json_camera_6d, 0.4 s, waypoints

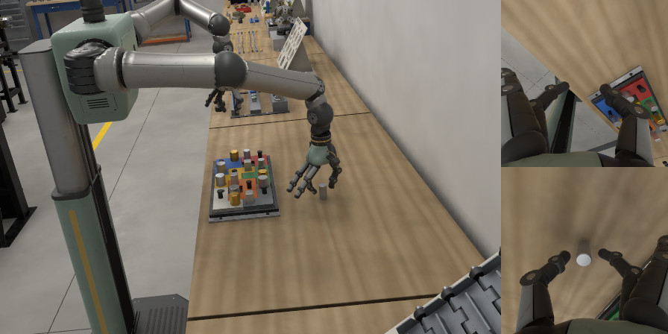R 222 60 1542, 9 90 43, -90 26 -35, 43, tips 0 -32 145, 23 102 129, 0 30 147, -23 102 129. L -77 -219 1916, 9 90 42, 75 22 -62, 48, tips 0 34 145, 23 -101 131, 0 -32 146, -23 -102 129. Base. Camera 772, -9 -90 -42
{"right": {"position": [0.222, 0.060, 1.542], "rotation": [0.424, 0.352, -0.834, -0.901, 0.257, -0.349], "gripper": 0.043, "thumb": [0.000, -0.032, 0.145], "index": [0.023, 0.102, 0.129], "middle": [0.000, 0.030, 0.147], "ring": [-0.023, 0.102, 0.129]}, "left": {"position": [-0.077, -0.219, 1.916], "rotation": [0.654, -0.377, 0.655, 0.750, 0.216, -0.625], "gripper": 0.048, "thumb": [0.000, 0.034, 0.145], "index": [0.023, -0.101, 0.131], "middle": [0.000, -0.032, 0.146], "ring": [-0.023, -0.102, 0.129]}, "base": [0.000, 0.000, 0.000]}

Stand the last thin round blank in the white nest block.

{"right": {"position": [0.222, 0.059, 1.541], "rotation": [0.423, 0.352, -0.835, -0.901, 0.257, -0.349], "gripper": 0.028, "thumb": [0.000, -0.024, 0.145], "index": [0.023, 0.102, 0.130], "middle": [0.000, 0.021, 0.147], "ring": [-0.023, 0.103, 0.129]}, "left": {"position": [-0.077, -0.219, 1.916], "rotation": [0.654, -0.378, 0.655, 0.750, 0.216, -0.625], "gripper": 0.048, "thumb": [0.000, 0.034, 0.145], "index": [0.023, -0.104, 0.128], "middle": [0.000, -0.032, 0.146], "ring": [-0.023, -0.102, 0.129]}, "base": [0.000, 0.000, 0.000]}
